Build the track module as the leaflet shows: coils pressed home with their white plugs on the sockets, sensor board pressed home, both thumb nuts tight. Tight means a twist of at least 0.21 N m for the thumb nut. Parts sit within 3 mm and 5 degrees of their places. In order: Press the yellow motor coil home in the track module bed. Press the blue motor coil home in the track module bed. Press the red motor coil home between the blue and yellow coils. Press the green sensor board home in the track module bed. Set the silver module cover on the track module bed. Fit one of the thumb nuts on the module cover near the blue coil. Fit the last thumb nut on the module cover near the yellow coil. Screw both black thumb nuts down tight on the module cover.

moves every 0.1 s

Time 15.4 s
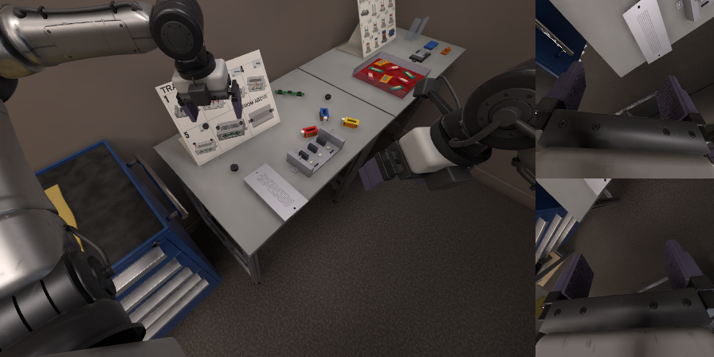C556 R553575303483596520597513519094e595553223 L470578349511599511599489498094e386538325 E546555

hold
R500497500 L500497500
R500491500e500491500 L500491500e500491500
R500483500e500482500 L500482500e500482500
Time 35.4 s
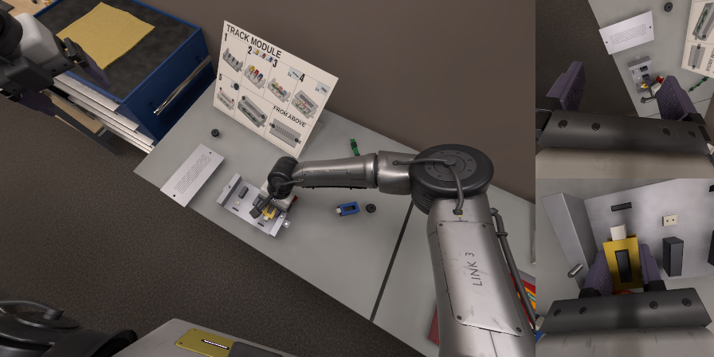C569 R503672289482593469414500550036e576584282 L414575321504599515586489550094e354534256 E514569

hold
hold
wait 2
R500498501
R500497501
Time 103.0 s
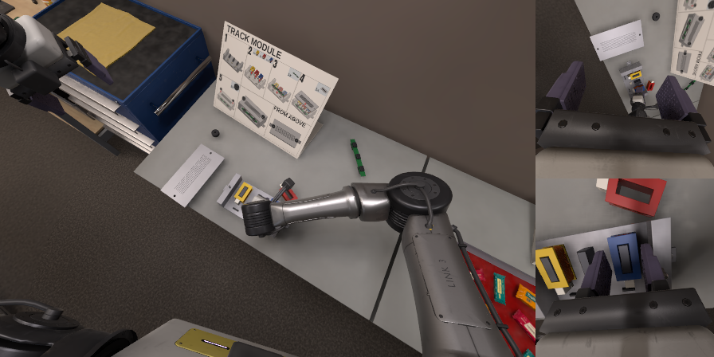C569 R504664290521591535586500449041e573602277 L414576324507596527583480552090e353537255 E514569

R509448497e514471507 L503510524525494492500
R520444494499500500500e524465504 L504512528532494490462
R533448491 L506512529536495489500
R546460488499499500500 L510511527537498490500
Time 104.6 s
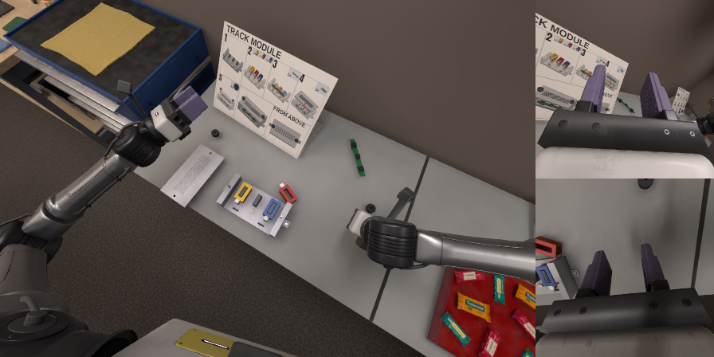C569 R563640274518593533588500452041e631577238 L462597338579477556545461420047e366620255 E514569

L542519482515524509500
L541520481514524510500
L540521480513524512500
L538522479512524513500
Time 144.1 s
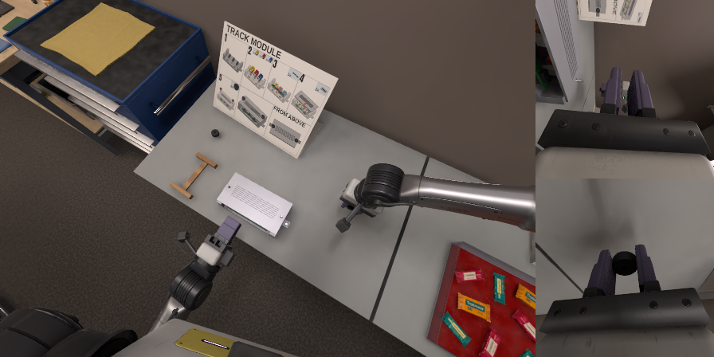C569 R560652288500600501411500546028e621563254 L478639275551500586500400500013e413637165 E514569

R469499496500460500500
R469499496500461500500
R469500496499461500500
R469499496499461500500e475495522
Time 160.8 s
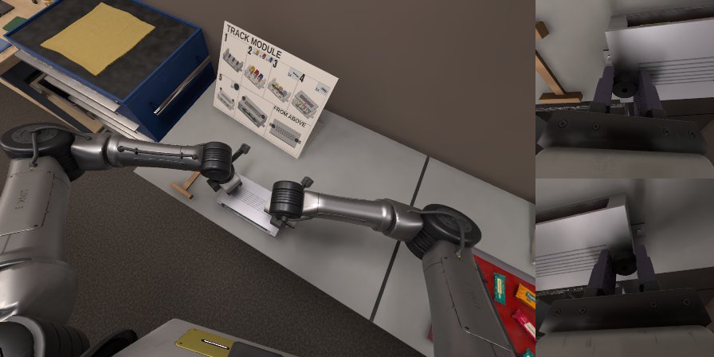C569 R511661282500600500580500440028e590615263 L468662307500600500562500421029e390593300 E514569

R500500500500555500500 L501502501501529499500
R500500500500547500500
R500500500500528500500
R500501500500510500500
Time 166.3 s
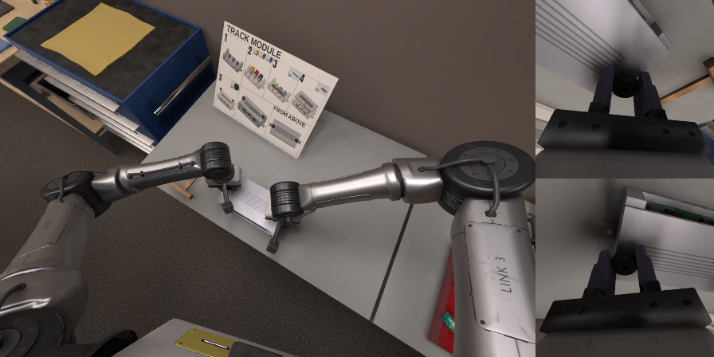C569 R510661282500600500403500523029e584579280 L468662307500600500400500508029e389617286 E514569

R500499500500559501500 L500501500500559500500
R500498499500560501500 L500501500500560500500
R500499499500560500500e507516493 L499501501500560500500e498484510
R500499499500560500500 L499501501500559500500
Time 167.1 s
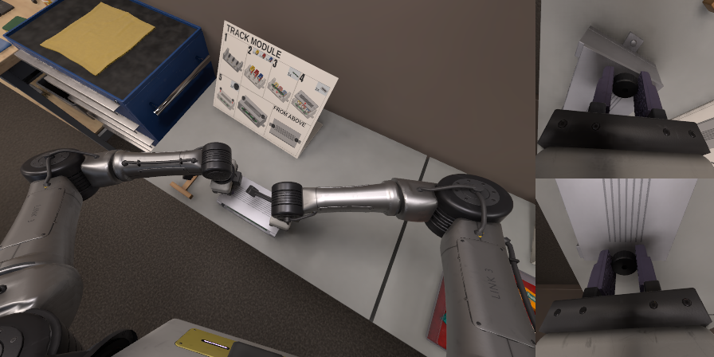C569 R511661282500600500543500590029e590596273 L468662306500600500528500596029e389606293 E514569

R500499500500560500500 L499501502500559500500
R500499500500559500500 L499501502500560500500
R500499500500559500500 L499501502500560500500e501485508
R500499500500560500500 L499501502500559500500
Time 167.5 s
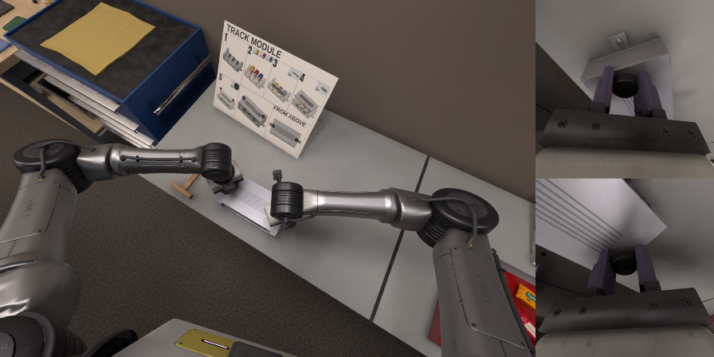C569 R511661282500600500597500524029e591605268 L468662306500600500592500539029e389600296 E514569

R500499500500560500500 L500501503500559500500
R500499500500559500500 L500501503500559500500
R500499500500559500500e497520488 L500501503501559500500
R500498500500558500510 L500501503501559500510
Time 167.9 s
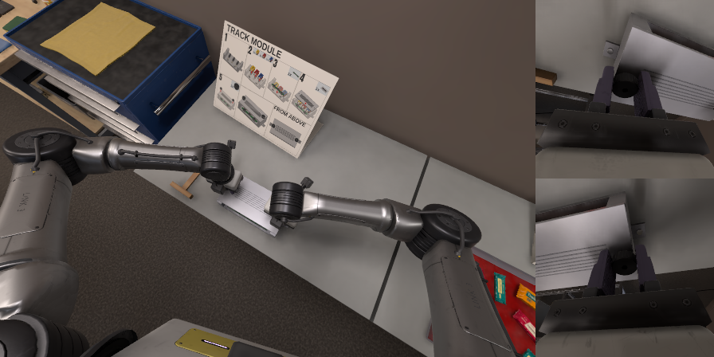C569 R510661282501600500580500440029e590615263 L468662306500600500589500454029e390595298 E514569

R500498500500554500509 L501501502500555500509
R500499500500547500500 L501501502500547500500
R500499500500529500500 L501501502501528499500
hold
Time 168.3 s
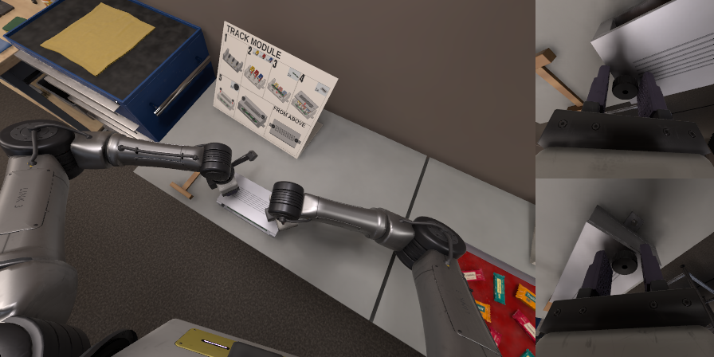C569 R510661282501600500526500404038e588622258 L468662307500600500542500409038e390592300 E514569

L499500500500501500500
R500500500
hold
hold
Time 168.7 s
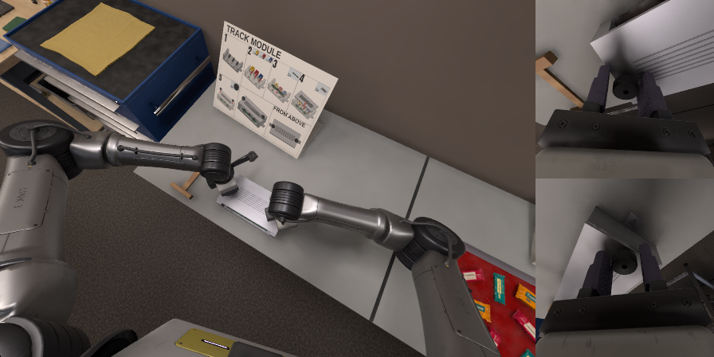C569 R510661282501600500525500403038e588622258 L468662307500600500541500409038e390592300 E514569

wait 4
R500501500
hold
hold
hold
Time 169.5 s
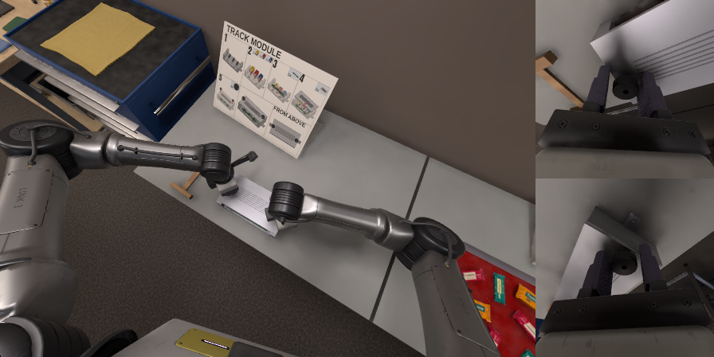C569 R510661282501600500526500403038e588622258 L468662307500600500541500409038e390592300 E514569

R500500500500481501500 L500500500500481500500
R500500500500460501500 L500500500500460500500
R500499501500448500500e506477515 L501500500500448500500e498508497
R500499501500443500500 L500500500500443500500
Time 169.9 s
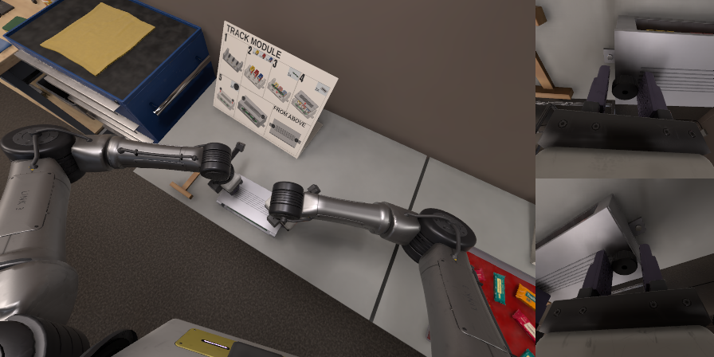C569 R510661282500600500576500435038e590616262 L468662307500600500585500448038e390594299 E514569

R500500501500441500500 L500500500500441500500
R500500499499440500500 L500500500500440500500
R500500499499441500500 L500500499500441500500
R500500501500441500500e500477512 L500500500500441500500
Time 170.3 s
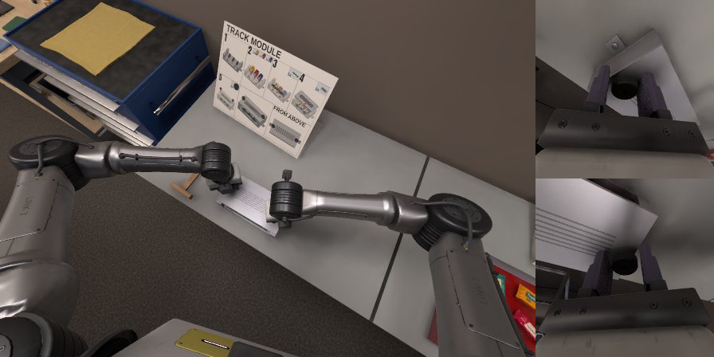C569 R510661282500600499598500517038e590607267 L468662307500600500594500533038e389599296 E514569

R500500501500441500500 L499500500500440500500
R500499500500440500500 L500500500500440500500
R500500499500440500500 L500500500500441500500
R501500500500441500500 L500500500500441500500e500510495
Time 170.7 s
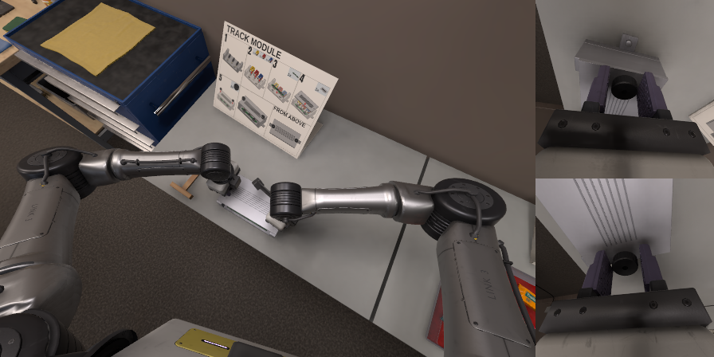C569 R510662282501600500548499588038e589598272 L468662307500600500534500594038e388605293 E514569

R500500500499441500500 L500500500500441500500
R500499501499441500500e495478510 L500500500500441500500
R500499500500441500500 L500500500500440500500
R500500500500441500500 L501500500500440500500
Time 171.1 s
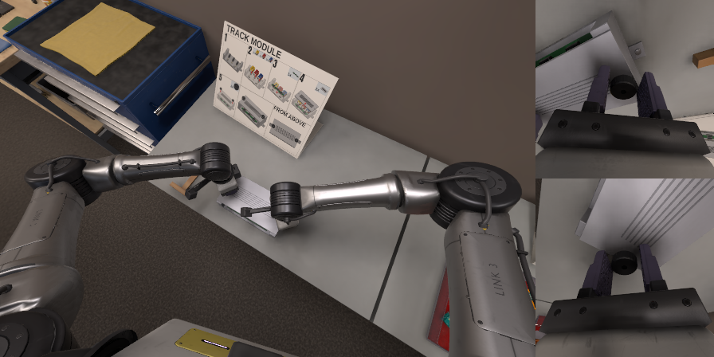C569 R510661282501600501463500593038e587589276 L468662307500600500448500585038e388610290 E514569

R500500500500440500500 L501501500500441500500
R500500500499440500500e493478508 L500501500500441500500
R500500500499441500500 L499500500500441500500
R499500501500441500500 L500500500500441500500e502512492
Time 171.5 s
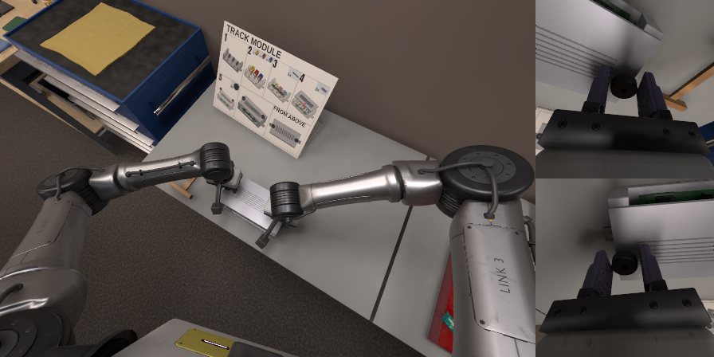C569 R510661282500600500405500530038e584580279 L468662307500600500401500514038e389616286 E514569

R499500500500440500500 L500500499500440500500
R500499500500440500500 L500500500500440500500
R500499500500441500500 L500500500500441500500
R500500500500442500487 L500500500500442500487
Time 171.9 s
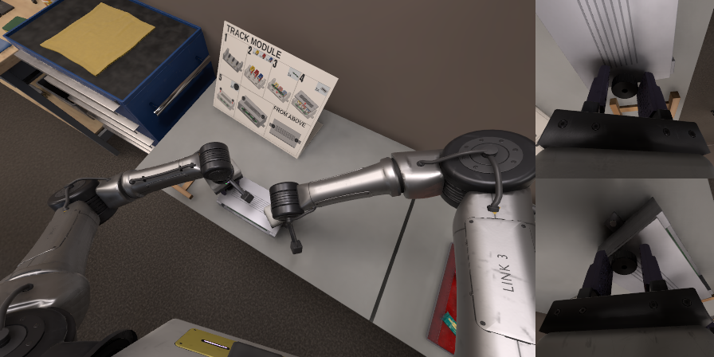C569 R510661282500600501417500445038e581573282 L468662307500600500427500432038e390623281 E514569

R500500500500446500500 L500500500500445500500e506515489
R500500500500453500500 L500500500500453500500
R500500500500472500500 L500500500500472500500
R501500500500490500500
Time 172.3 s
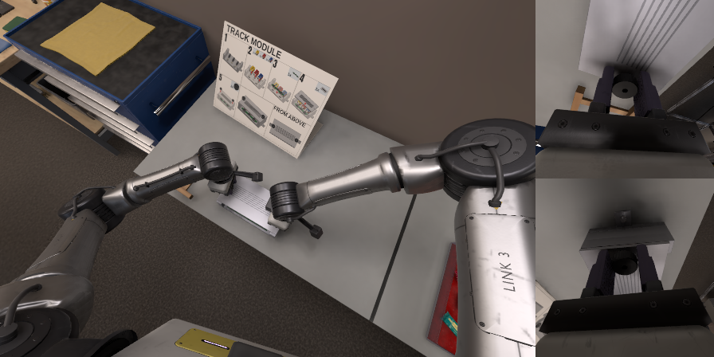C569 R510661282499600500458500409029e578568283 L468662307500600500474500403029e392628277 E514569

hold
hold
L501501500500500500496
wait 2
R500500500499520499500e500502500 L501501500501520500500
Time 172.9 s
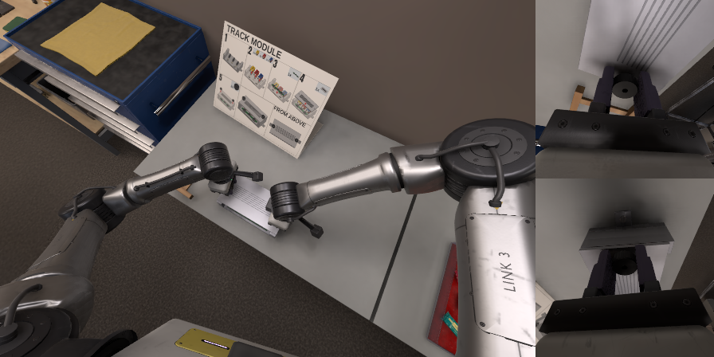C569 R510661282499600500456500410029e578568283 L468662307500600500471500404029e393628277 E514569

R500500500499540499500 L500501501501540501500
R500500500499552500500 L500501501500552501500
R500500500499557500500 L500501500500557500500
R500500500500559500500 L500501500500559500500
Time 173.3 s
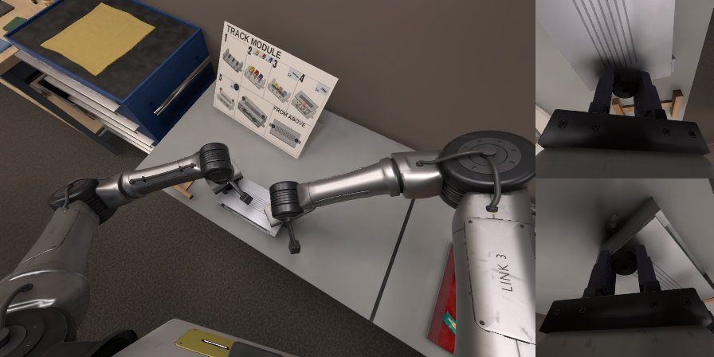C569 R510662282500600499405500468029e581574281 L468662307500600500412500453029e390622282 E514569

R500500500500559500500 L500501500500559500500e495482513
R500500500500559500500e508515495 L500501500500560500500
R500500500500559500500 L500501500500560500500
R500500500500560500500 L499501500500559500500
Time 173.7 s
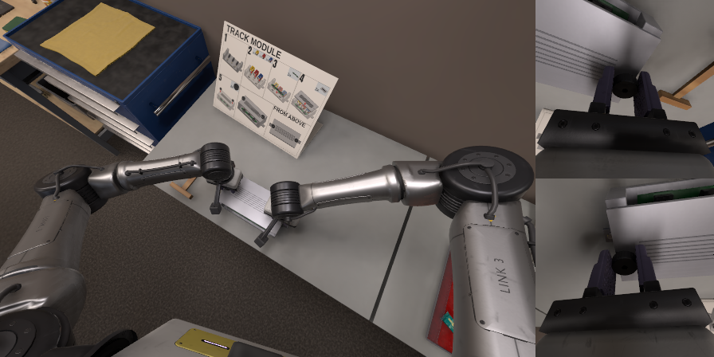C569 R510661282500600500415500553029e584581279 L468662307500600500408500539029e389615287 E514569

R500500500500560500500 L499501500500559500500
R500500500500560500500 L499501501500560500500
R500500500500559500500 L499501501500560500500
R500500500500559500500e506516493 L499501501500559500500
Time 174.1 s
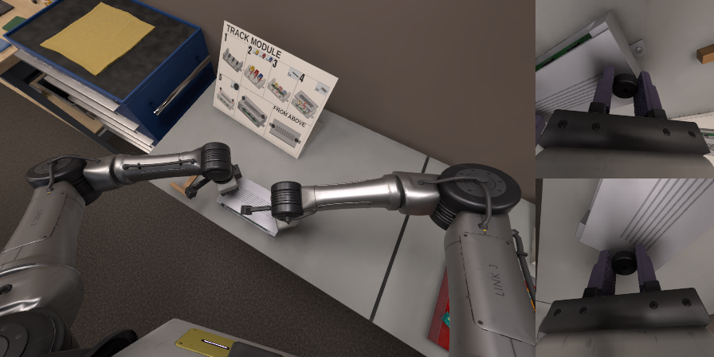C569 R511661282500600500488500599029e588590276 L468662307501600500473500596029e388609290 E514569

R500500500500559500500 L499501501500559500500
R500500500500560500500 L499501501500559500500e500485509
R500500500500560500500 L499501502500559500500
R500500500500559500500 L499501502500559500500
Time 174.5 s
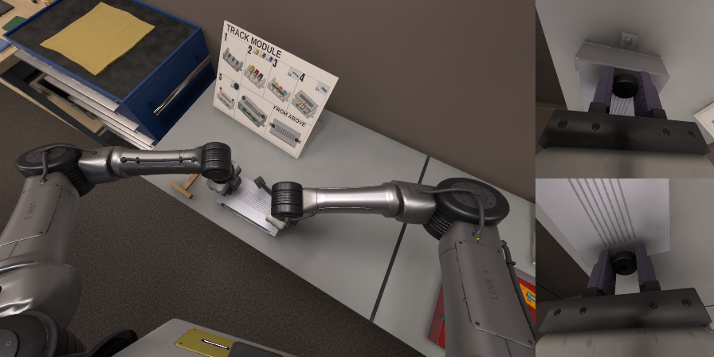C569 R511661282500600500570500572029e590597272 L468662306500600499557501582029e388603294 E514569

R500500500500559500500 L499501502501560500500
R500500500500560500500 L499501502501560500500
R500500500500560500500 L499501502501559500500
R500500500500559500500e499519489 L500501502500559500500
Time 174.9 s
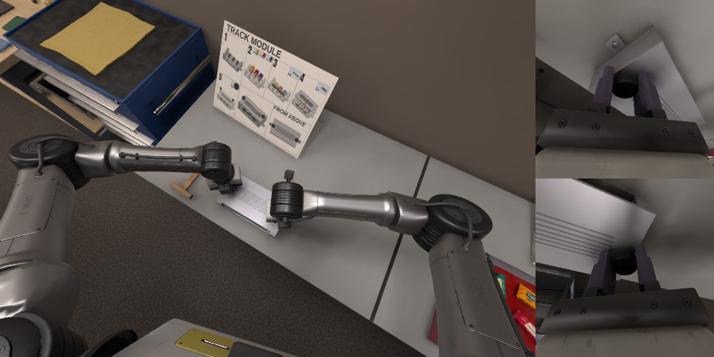C569 R510661282500600500600500491029e591607267 L468662306500600499600500508029e389599297 E514569

R500500501500559500500 L500501502500559500500
R500500501500560500500 L500501502500559500500
R500500501500559500510 L500501502500559499510
R500500501500554500500 L501501502500555499509e503486507
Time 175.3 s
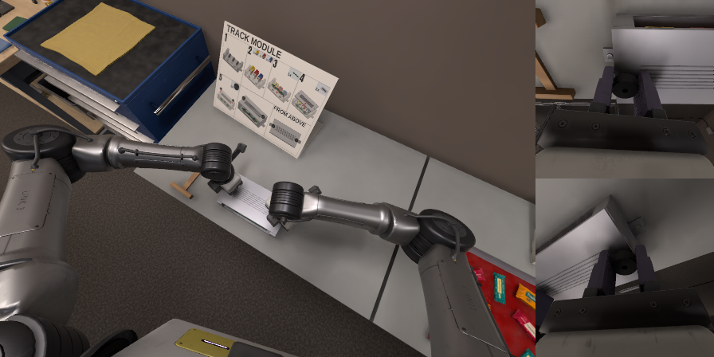C569 R510662282500600500557500418029e590617261 L468662306500600499570500428029e390594299 E514569

R500500500500547500500 L501500502500547500500
R500500500500528500500 L501500501500528500500
R500500500500510500500 L501500501500510500500
L500500500
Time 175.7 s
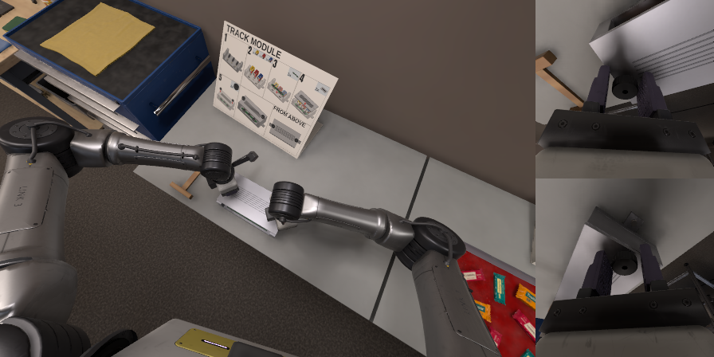C569 R510661282500600500525500403039e588622258 L468662307499600500541500409038e391591301 E514569

L500500500
hold
hold
R500500500500480500500 L500500500501480499500
R500500500500459500500e505481513 L500500500501460499500
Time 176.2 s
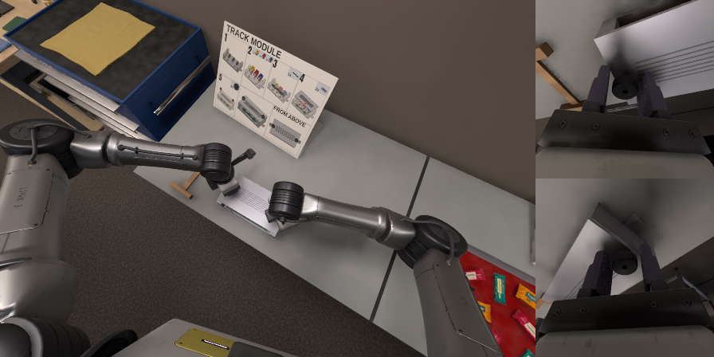C569 R510661282500600500544500410039e588621259 L468662307500600500559500419038e390591300 E514569

R500500500500448500500 L500500500500448499500
R501500500500443500500 L500500501500443500500
R500500500500441500500 L500500500500441500500
R500500500500441500500 L500500500500441500500
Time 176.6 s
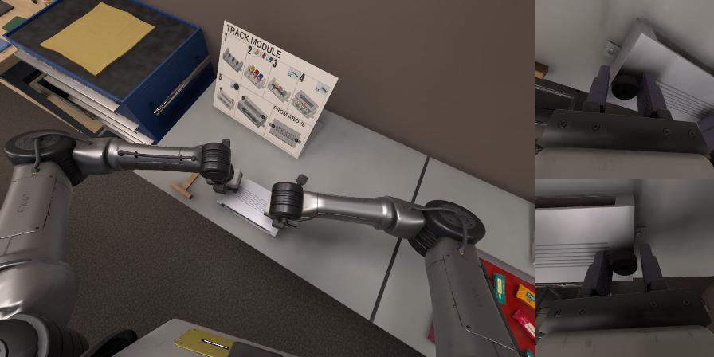C569 R510661282500600501596500474039e590611265 L468662307500600500599500490038e389596297 E514569

R500499500500441500500 L499500500500441500500
R500499500500441500500e500475513 L499500500500440500500
R500500500500441500500 L500501500500440500500
R500500500500440500500 L500500501500441500500
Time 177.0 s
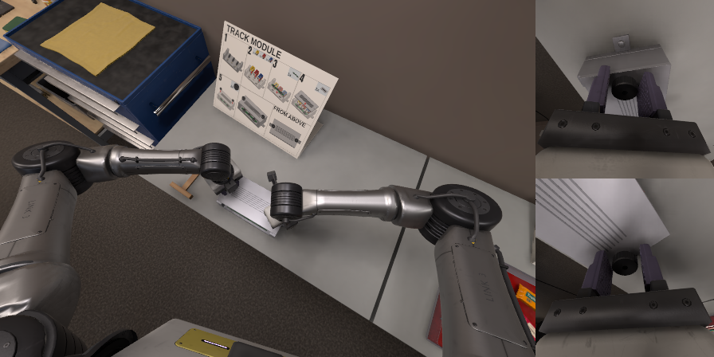C569 R510661282500600501581499558039e590601270 L468662307500600500570500571038e388602294 E514569

R500500500499440500500 L500500500500441500500e500510495
R500500500500441500500 L500500499500441500500
R500500500500441500500 L500500500500441500500
R500500500500441500500 L500500500499441500500
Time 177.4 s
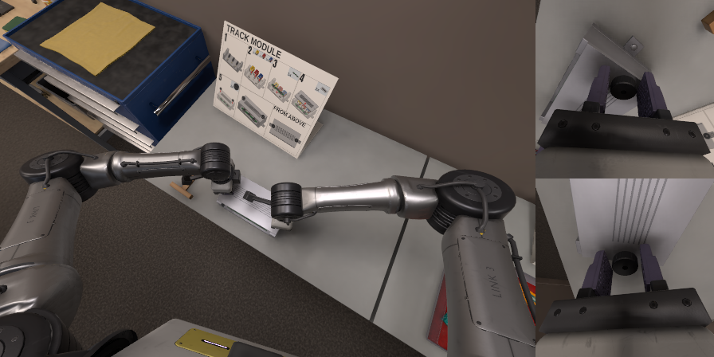C569 R510661282500600500506500600039e589593274 L468662307500600500490500599038e388607292 E514569

R500500500500440500500e494478509 L500501500499440500500
R500499500500441500500 L500500500500440500500
R500499501500441500500 L501500500500441500500
R500500500499440500500 L500500499500441501500
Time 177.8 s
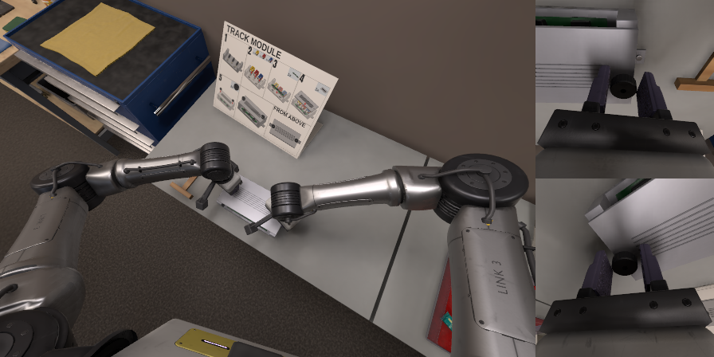C569 R510662282500600500426500568039e586584278 L468662307500600499416501555038e388613288 E514569

R500500500500440500500 L500501499500440501500e502513492
R500500500500441500500 L501500500500441500500
R500500500500441500500 L500500500500441500500
R500500500500441500500e488479507 L500500500500441500500
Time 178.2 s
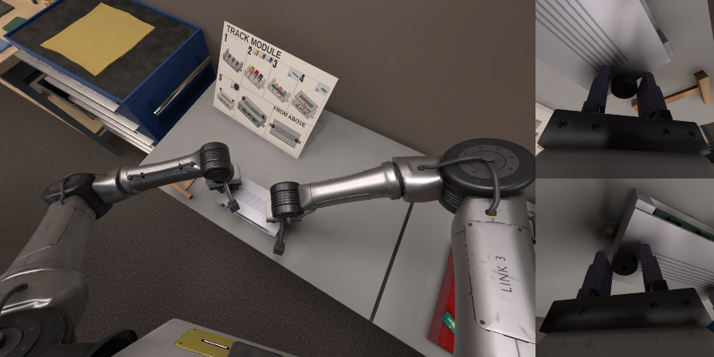C569 R510662282499600500401499485039e583577280 L468662307500600499405500469038e389619284 E514569

R500500500500441500500 L500500500500441500500
R500499500500441500487 L500500500500441500487e504515489
R500499500500446500500 L500500500501445500500
R500500500500454500500 L500500500501453500500
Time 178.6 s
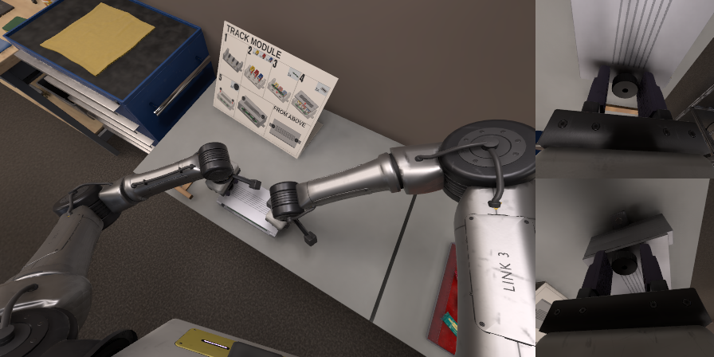C569 R510661282500600500444500417038e578569283 L468662307501600500459500409035e391626279 E514569

R500500500500472500500 L500501500500472500500
R500500500500489500500
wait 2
R500500500500501500495
hold
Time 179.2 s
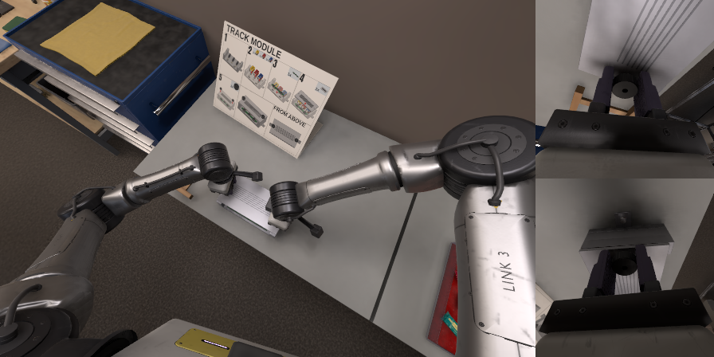C569 R510661282500600500459500409029e577567283 L468662307501600500475500403029e392628277 E514569

hold
R500500500500520499500 L500501500500520501500
R500500500500540499500 L500501500500541501500
R500500500501552500500 L500501500500553501500
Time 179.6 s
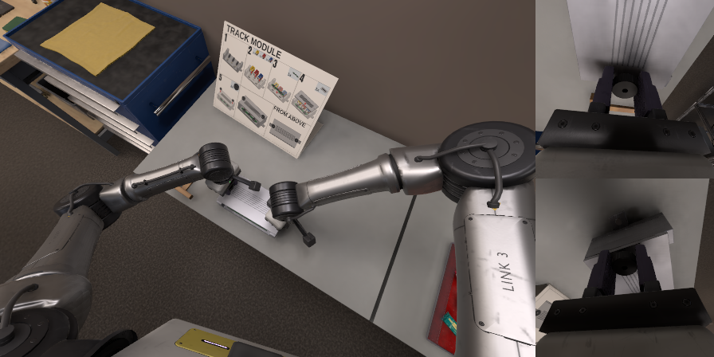C569 R510661282500600500427500431029e578570283 L468662307500600500440500420029e391626279 E514569

R500500500501557500500 L500501500500557500500e494481514
R500500500500559500500 L500501500500559500500
R500500500500559500500e508516495 L500501500500560500500
R500500500500559500500 L499501500500559500500
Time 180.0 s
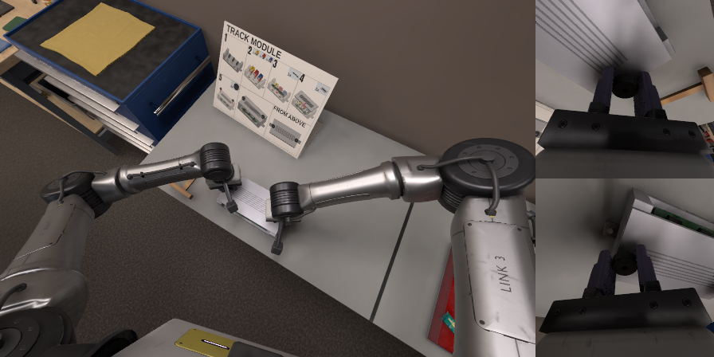C569 R510662282500600500401500512029e583577280 L468663307500600500400500496029e389618285 E514569

R500500499500560500500 L499501500500559500500
R500500499500560500500 L499501500500560500500
R500500499500559500500e507516494 L499501500500560500500
R500500499500559500500 L499501501500559500500
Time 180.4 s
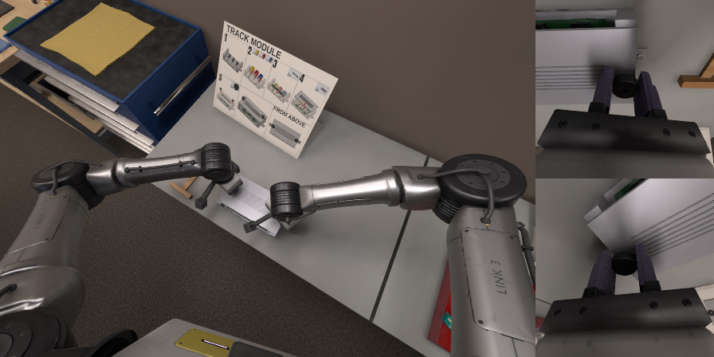C569 R510662282500600500447500585029e586585278 L468662307500600500434500575029e388612288 E514569

R500500500500560500500 L499501501500559500500
R500500500500560500500 L499501501501559500500e499484509
R499500500500559500500 L498501501501560500500
R499500500500559500500 L498501501500560500500
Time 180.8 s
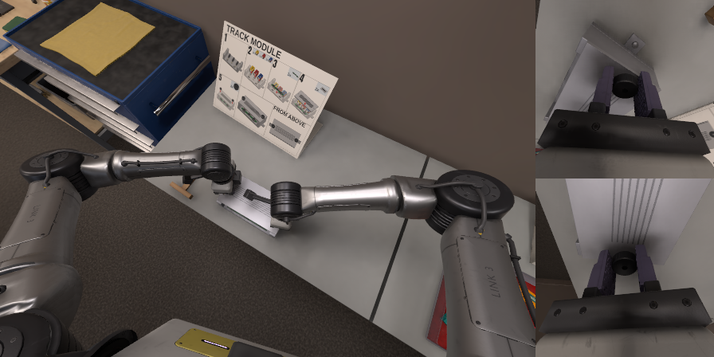C569 R510662282500600500532500595029e588593274 L468662306501600500516500599029e388606292 E514569

R499500500500560500500 L499501502500559500500
R499500500500560500500e504519491 L499501502501559500500
R499500500500559501500 L499501502501559500500
R499500500501559500500 L499501502501560500500
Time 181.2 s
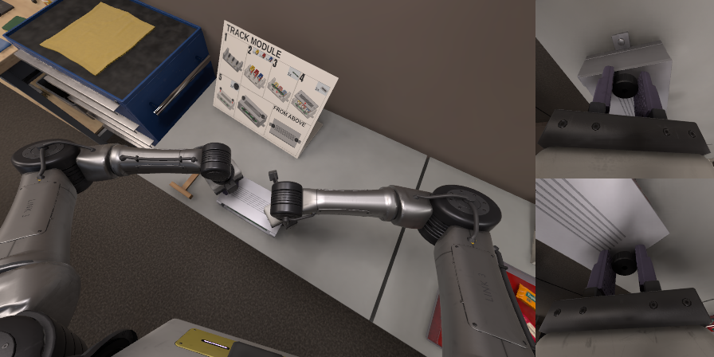C569 R510661282500600500594500535029e590602270 L468662306500600499587500550029e388601295 E514569

R499500500500560500500 L499501502501560500500
R499500500500560500500 L499501502501559500500e502486507
R500500500500559500500 L500501502500559500500
R500500500500559500500e498520488 L500500502500560500500
